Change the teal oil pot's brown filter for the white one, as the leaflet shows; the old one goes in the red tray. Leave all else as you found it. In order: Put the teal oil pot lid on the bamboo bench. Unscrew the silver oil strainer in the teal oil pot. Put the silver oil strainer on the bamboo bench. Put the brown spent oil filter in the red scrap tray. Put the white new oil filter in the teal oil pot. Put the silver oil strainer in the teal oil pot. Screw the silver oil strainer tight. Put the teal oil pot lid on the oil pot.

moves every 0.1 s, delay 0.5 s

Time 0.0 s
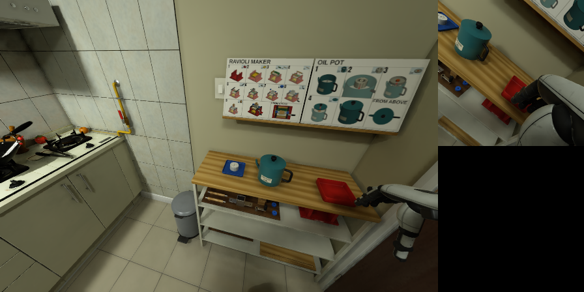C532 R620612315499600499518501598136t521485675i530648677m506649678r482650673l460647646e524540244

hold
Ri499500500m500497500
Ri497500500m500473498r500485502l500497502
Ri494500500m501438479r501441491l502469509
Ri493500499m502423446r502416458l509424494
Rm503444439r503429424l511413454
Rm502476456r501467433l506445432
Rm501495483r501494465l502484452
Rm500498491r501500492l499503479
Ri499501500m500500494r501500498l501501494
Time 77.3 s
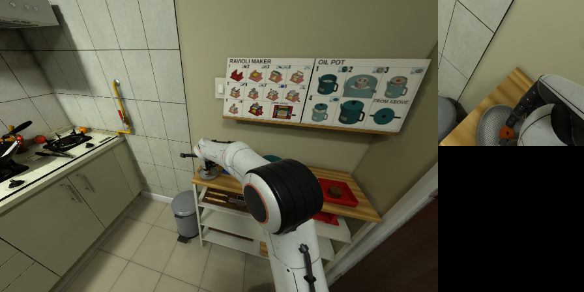C532 R481649417499600502509498600009t521544676i522588678m509561597r486557586l470556578e524550292

Rt500508499i501492498m500501498r500501497l500501499
Rt501509498i501491497m500501497l500501498
R502497498t501511497i501490497m500501497r500501497l500501498
R509488498m500501497r500502498l500501498
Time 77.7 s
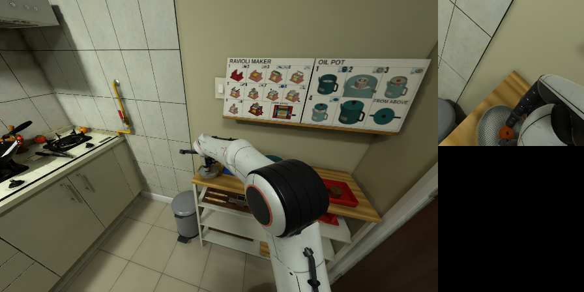C532 R481643417499600503509497600010t521544676i522588678m509562594r486559584l470558576e524549291

R518479497
R530474496500501500500r499501499
R541472495500502500500
R547471495
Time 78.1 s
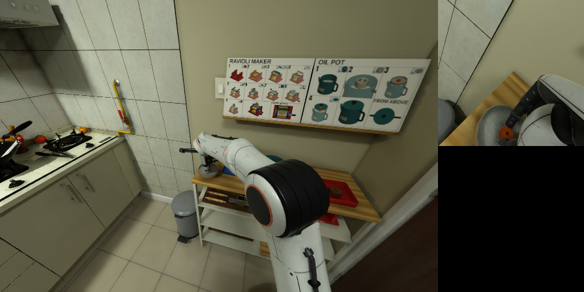C532 R481642417499600503509497600010t521544677i522588678m509563592r486560581l469559574e524549291

R549472494499501500500
R549472494499502500500
R549472493
R548475493500502499500
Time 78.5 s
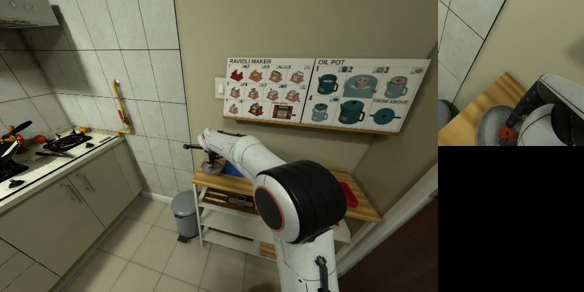C532 R489635416500600503510497599010t521545677i522588678m509564589r486561580l469559573e528547287

R551476493500502499500
R552481493500502500500
R553485494500502500500
R555492493499502499500
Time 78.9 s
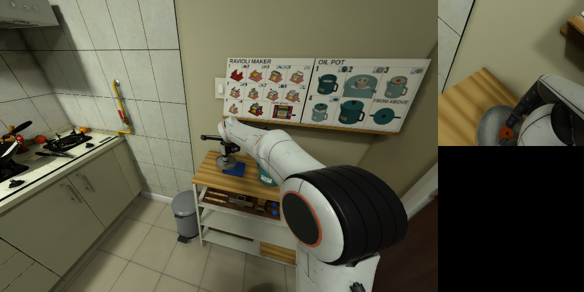C532 R512622414499600503513497599010t521545677i522588678m509564589r485561580l468559572e537542278

R555498493499502499500
R553504493
R551506493500501499500
R544508494
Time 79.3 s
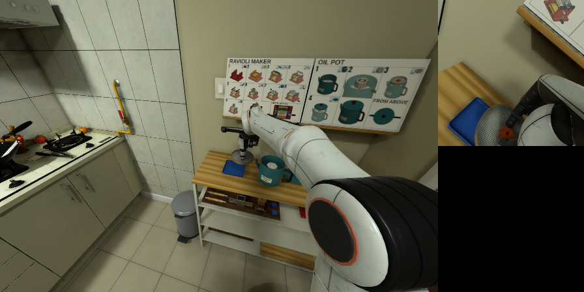C532 R534613412499600503515497599010t521545677i522588678m509564589r485561580l468559572e541540272

R536509495500501499500
R520506497
hold
hold
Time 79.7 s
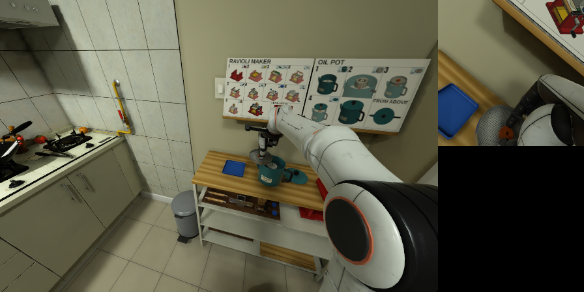C532 R558613409499600502517498599010t521545677i522588678m509564589r485561580l468559572e545540271

hold
hold
hold
hold
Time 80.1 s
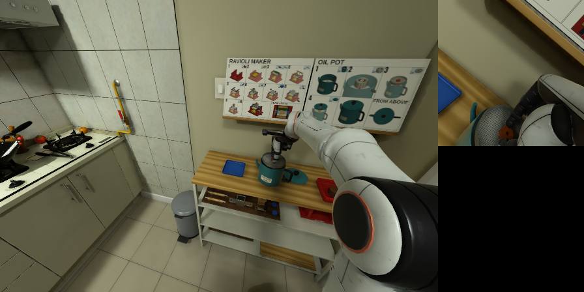C532 R571616408499600502518498598010t521545677i522588678m509564589r485561580l468559572e547540272

R499499499
hold
hold
hold
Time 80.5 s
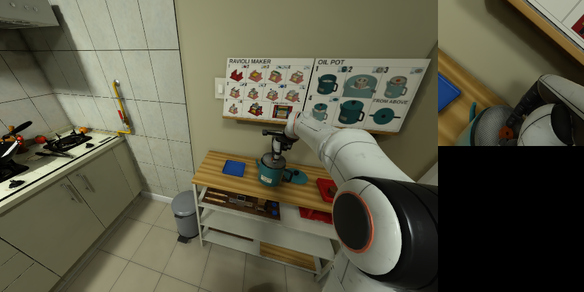C532 R570616408500600502518498598010t521545677i522588678m509564589r485561580l468559572e547540272

R501500500
R501503500
R501507500
R500508500
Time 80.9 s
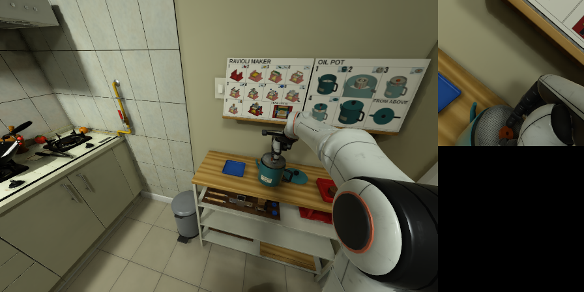C532 R570616408500600502518498598010t521545677i522588678m509564589r485561580l468559572e547540272

R500505499501501500500
hold
hold
hold
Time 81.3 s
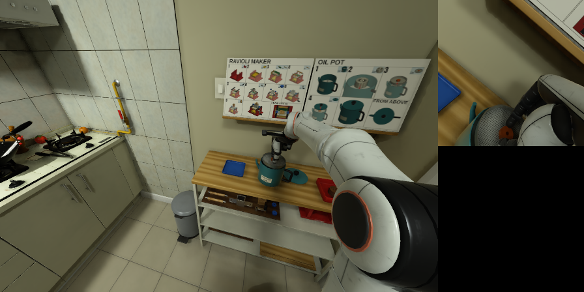C532 R570618408500600502518498598010t521545677i522588678m509564589r485561580l468559572e547541273

R500500499
R500502499
R500503499
R500503499
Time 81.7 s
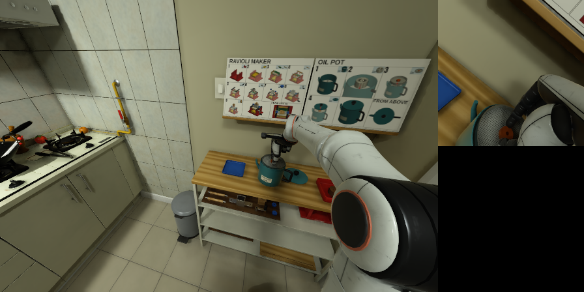C532 R570620408500600503519497598010t521545677i522588678m509564589r485561580l468559572e547541273

R500503499
R500505500
R500505499
R500505499t500508498i501493498
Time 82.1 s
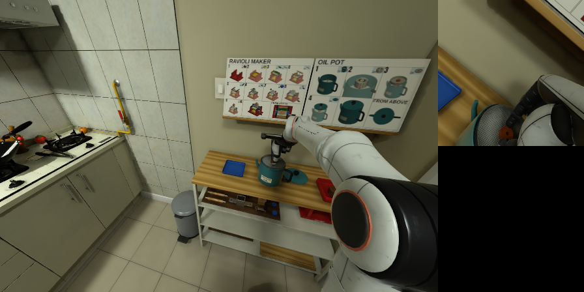C532 R570621408500600503519497598010t521545677i522588678m509564589r485561580l468559572e547541273

Rt500503499i500498499
Rt500499500i500501500
Rt500499500i500502500
Rt500498500i500502500
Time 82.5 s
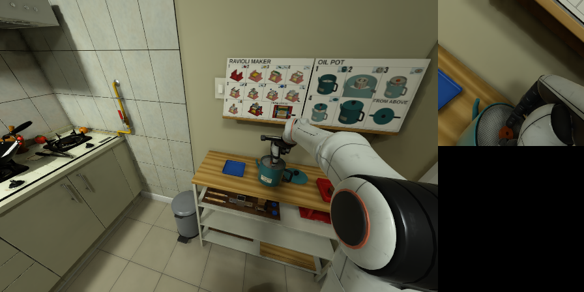C532 R570623408500600503519497598010t521545677i522587678m509564589r485561580l468559572e547541273

Rt500498500i499502500
Rt500494500i499505500m500499502r500499502l500499502
Rt500491500i499507500m500501505r500500505l500500504
R500500499t500491500i500506500m500500507r500497508l501498505
Rt500492500m500496508r500499504l502497508
Rm499498509r501496506
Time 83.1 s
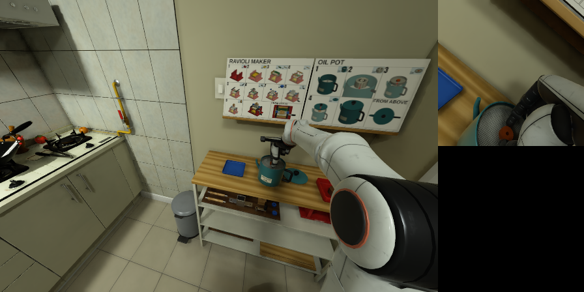C532 R570624408500600503519497598014t521542677i522590678m509564589r485561580l468559572e547541274

R500499499t501496500r500499506l500500504
R500496499t501497501m500502505r500498505l500500503
R500492499t501498501m500500503r500500503
R500487499t500502500m500500503r500500502
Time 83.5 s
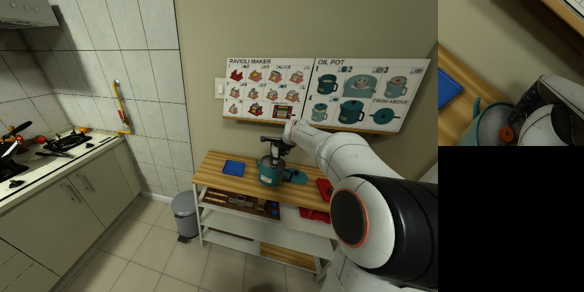C532 R570624408500600503519497598023t521536676i521597678m509564595r485559586l469558577e547541274

R500484499t500504500l501499501
R501483499
R501489499
hold
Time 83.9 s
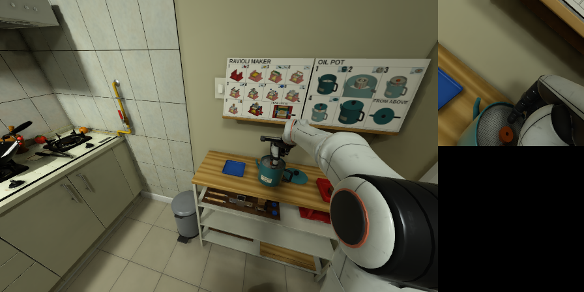C532 R570623408500600503519497598028t522531677i522598678m509562604r486557593l469556584e547541273

R500499500
hold
Rt500501500
Rt521509500i500511501m500500508r500500502
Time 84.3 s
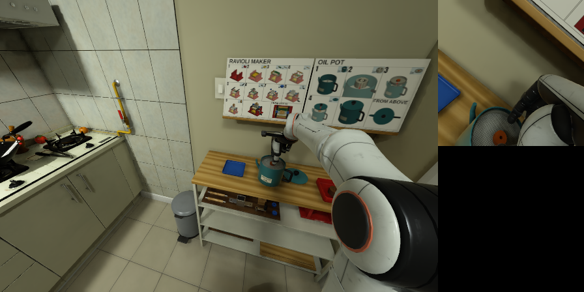C532 R570617408500600503519497598024t522535677i522598678m509562605r486557594l470555585e547541273

Rt555534489i502553495m498516546r499501524l500499505
Rt570561468i508584478m495577572r495539568l495511541
Rt551580446i514585462m494640540r489612565l482559563
Rt503583437i513553465m500637491r491638522l468607536
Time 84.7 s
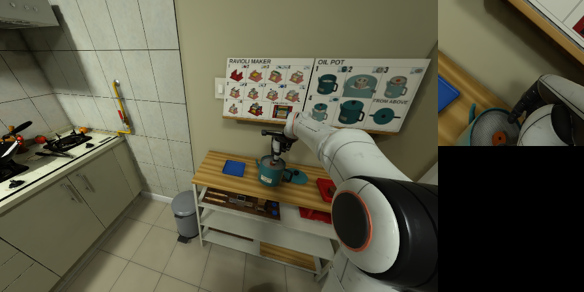C532 R570617409500600503519497598023t522535677i522598678m509562605r486557594l470555585e547541273

Rt484553459i509523479r494607477l477601499
Rt484523483i503504496m503516488r500533483l491548485
Rt498498503i496484516m500491508r500504496l499514490
Rt497481513i487443538m499436530r501471517l501492505
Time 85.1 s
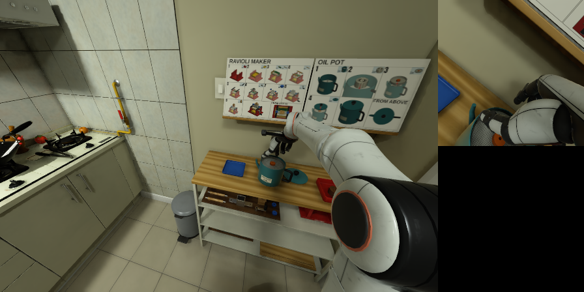C532 R570617409500600503519497598044t597593648i529680659m504636680r481596664l465567629e547541273

Rt484461518i486399539m500375503r505403514l511446516
Rt464445512i493389519m503368451r509369467l523399489
Rt445442494i500427502m503419430r509398431l523408454
Rt448442490m503475453r505460435l525456441
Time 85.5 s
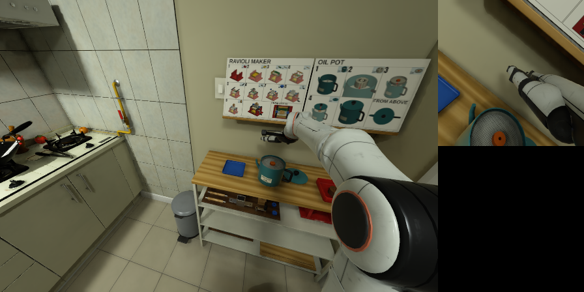C532 R570617409500600503519497598038t585644607i536698644m506709654r476694650l441662633e547541273

Rt451444487i500492498m501497487l509492463
Rt454447488i500495499m500499494r500500492
R502500499499499501500t455446486m500500495r500500496l501499495
R510504498496499501500t456447487i501495499m500500497r500500498
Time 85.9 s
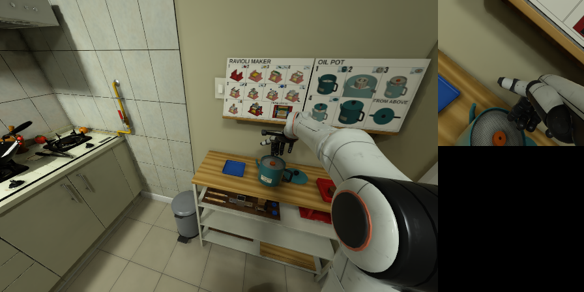C532 R570617409500600503519497598000t580621628i523583681m508565623r484561625l459563622e547541273

R519508497492500502500t472439477m500500499
R526511497489501503500t479451492i501491498
R525513495489500502500t486480496
R504514482493500501500t486483497i499505502
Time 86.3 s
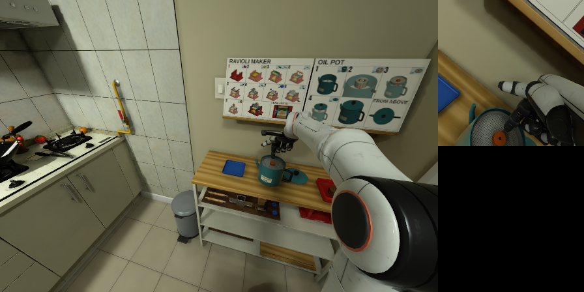C532 R571617409500600502518498598000t559625638i522580680m509562607r486557595l468555585e547541273

R478512472t486483499i498509504
R462507482t486484497i498509504
R458504502t486484499i498510504
R468502523t486485497
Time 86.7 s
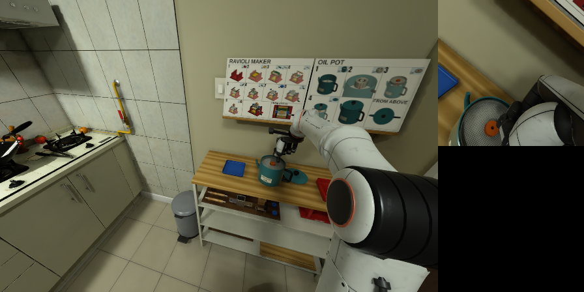C532 R580622406497599488518513598000t545581618i527556672m509562606r486557594l469555585e551544282

R482501537t486484499i498512504
R504502541t486485499i498513505
R524501535i497515505
R539501517i497516506
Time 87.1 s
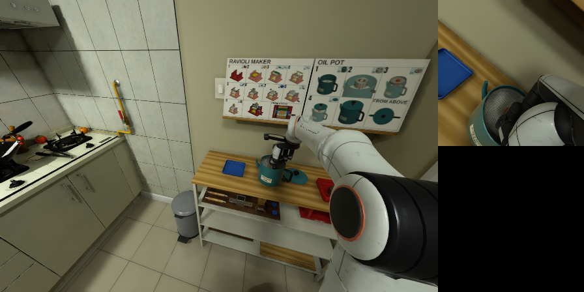C532 R567626401496599487518514597000t545579617i526557673m509562606r486557594l469555585e547541276

R545501496i497518506
R537502474501500500500i497519506
R520502461i496520507
R496502458i496521507
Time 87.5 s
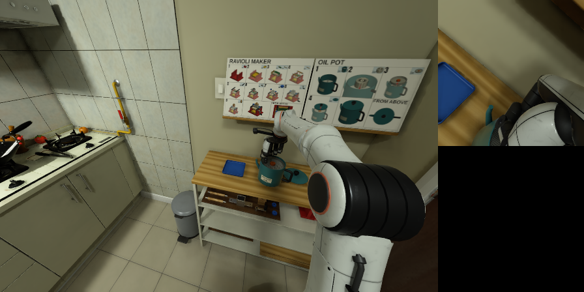C532 R566626417497599485518515597000t545578617i526557673m509562606r486557594l469555585e550548291

R477503463i496522507
R464502481i496524508
R459503501i496524507
R467503521i496525507
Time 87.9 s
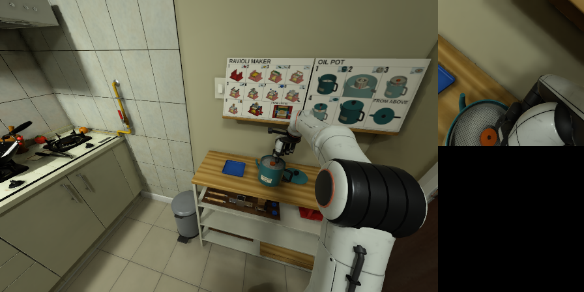C532 R580626409496599486518515597000t545578617i526558673m509562606r486557594l469555585e552546286

R480503536i496526507
R503503539i495527507
R523503534i495528507
R539503516i495529508
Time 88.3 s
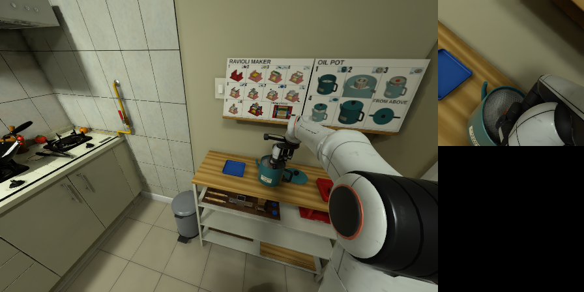C532 R567626401497599487518513597000t545579617i526560674m509562606r486557594l469555585e547542276

R545504495i495530508
R537504474
R523505463i495528507
R510505472
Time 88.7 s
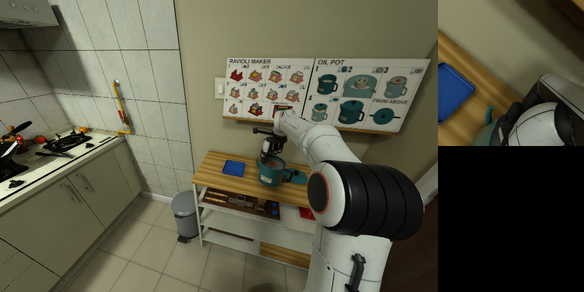C532 R566625417497599485518515597000t545579617i526561674m509562606r486557594l469555585e550548291

hold
hold
hold
R488504483
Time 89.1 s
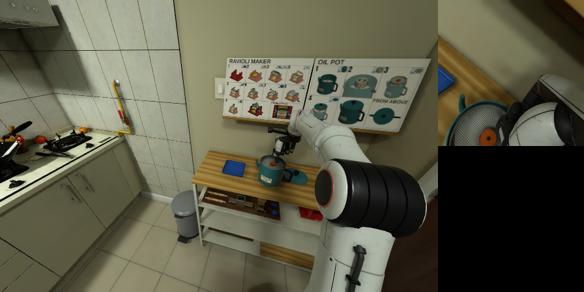C532 R581625410496599486518514597000t545579618i525564676m509562606r486557594l469555585e553546286

R473504470
R460505480i495528507
R457505500t487485497
R467505521t487484498
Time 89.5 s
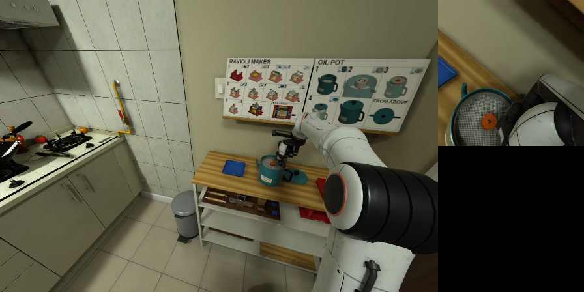C532 R581625407496599486518514597000t545579618i525562675m509562606r486557594l469555585e552545284

R480506535t487485497
R503507539
R522511534t494496496i497516502
R536511518i498515502
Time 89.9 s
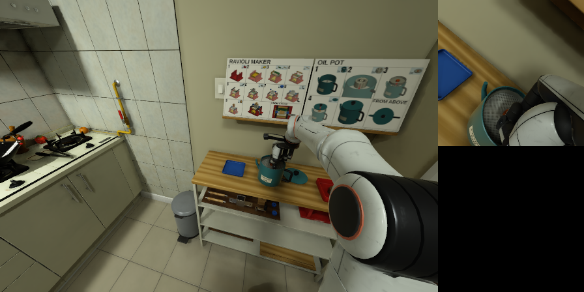C532 R567625401497599487518513597000t544579618i525566676m509562606r486557594l469555585e547541276

R541510497i498515503
R535510475i498513502
R521510460i498512502
R498512457i500502500
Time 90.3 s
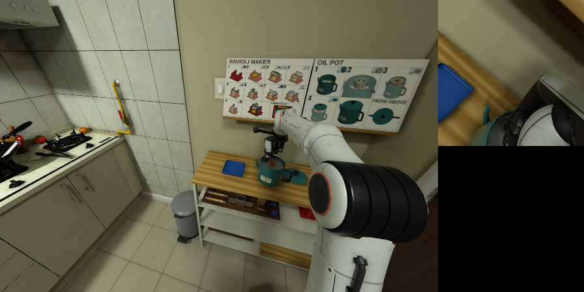C532 R567624417497599486518514597000t531564615i523576679m509562606r486557594l469555585e549547291

R476513462i500499500
R458514479i501492499
R453513499i501494499
R464510522i500501500
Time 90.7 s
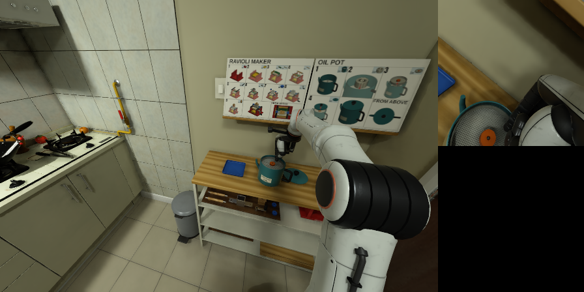C532 R580624412496599487518513597000t530563614i522581680m509562606r486557594l469555585e553547289

R480510536i500498500
R502509539i501495499
R522508533i500502501
R537506517i499508503
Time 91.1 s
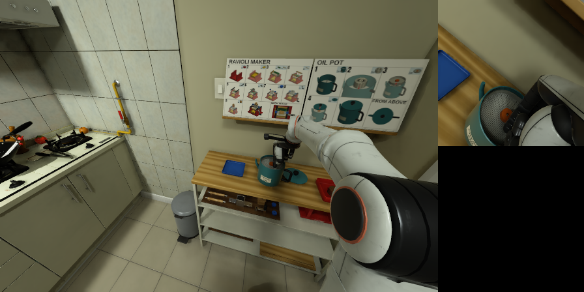C532 R567624402497599489519512598000t530563614i523577679m509562606r486557594l469555585e547541275

R543505497i498508503
R537505475i498509503
R520506460
R496507456
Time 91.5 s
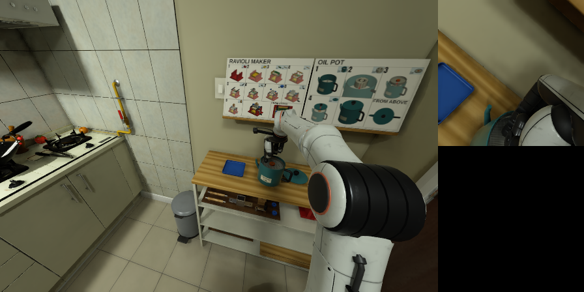C532 R567625417497599485518515597000t530563614i525565676m509562606r486557594l469555585e549548291

R475509462i499504501
R459508480
R454507501i499503501
R465507522i499503501
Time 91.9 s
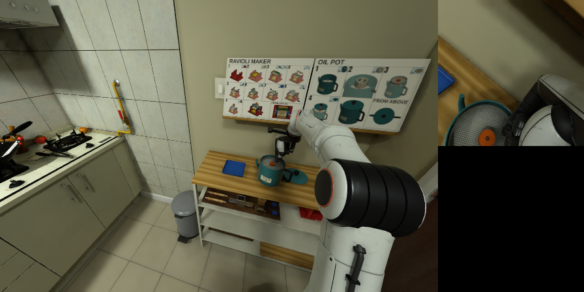C532 R581625409496599487518514597000t530562614i524572678m509562606r486557594l469555585e552546286

R482507535i499503501
R502508538
R521507533i499504501
R537506517
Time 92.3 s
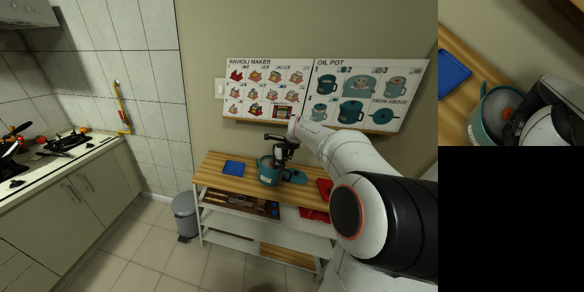C532 R567625402497599487518513597000t530562614i524569677m509562606r486557594l469555585e547541276

R543504497i498511503
R536503475i498513504
R524504463i498512504
R512505472i498514504
